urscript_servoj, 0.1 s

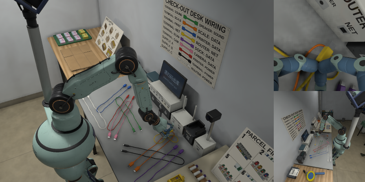R joints 23 49 118 -17 -27 70, 523 -198 32, 58 -13 -81, 18 -95 28, 1, tips 0 -11 133, 7 3 131, -5 5 134. Torso joints 322. Base. Camera -78 -919 1112, 36 68 -63, 88 -47 0
servoj([0.4013, 0.8515, 2.0511, -0.2894, -0.4657, 1.2138])
rq_move(253)
set_thumb([0.000, -0.011, 0.133])
set_index([0.007, 0.003, 0.131])
set_middle([-0.005, 0.005, 0.134])
set_torso([0.322])
set_base([0.000, 0.000, 0.0000])

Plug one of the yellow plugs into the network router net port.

servoj([0.3918, 0.8658, 2.0151, -0.2864, -0.4465, 1.2193])
rq_move(255)
set_thumb([0.000, -0.005, 0.129])
set_index([0.003, 0.001, 0.128])
set_middle([0.003, -0.002, 0.127])
